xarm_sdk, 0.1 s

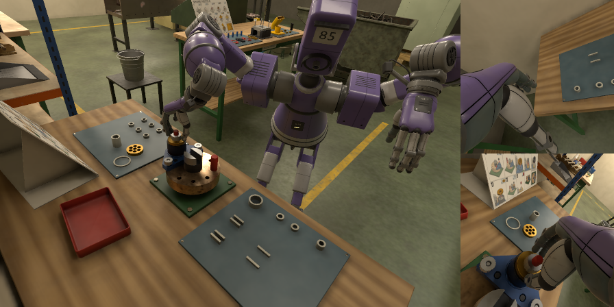R 509 -334 148, 0 0 -100, -20 -98 0, 40, tips 15 19 124, 24 74 125, 6 74 125, -10 40 66. L 487 240 256, 0 0 -100, -100 0 0, 96, tips 15 12 123, 21 -106 124, 4 -106 125, -13 -107 122. Base. Camera 1112 23 604, -77 -23 -60, -34 94 8
right.set_servo_cartesian([509.1, -334.4, 147.9, -180.0, -0.1, -11.5])
right.set_gripper_position(352)
right.move_thumb(15.3, 19.5, 124.2)
right.move_index(23.6, 74.3, 125.4)
right.move_middle(6.0, 74.1, 125.3)
right.move_ring(-10.0, 40.2, 66.2)
left.set_servo_cartesian([486.7, 240.4, 256.4, -180.0, 0.0, -89.9])
left.set_gripper_position(850)
left.move_thumb(15.0, 12.0, 123.1)
left.move_index(21.1, -105.7, 124.2)
left.move_middle(4.0, -106.2, 125.3)
left.move_ring(-12.6, -106.9, 121.5)
base.move(0.0, 0.0, 0.0)

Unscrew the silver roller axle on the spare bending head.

right.set_servo_cartesian([509.2, -334.4, 148.1, -179.9, -0.1, -11.5])
right.set_gripper_position(278)
right.move_thumb(15.3, 24.5, 124.2)
right.move_index(23.6, 69.3, 125.4)
right.move_middle(6.0, 69.1, 125.3)
right.move_ring(-10.0, 40.2, 67.0)
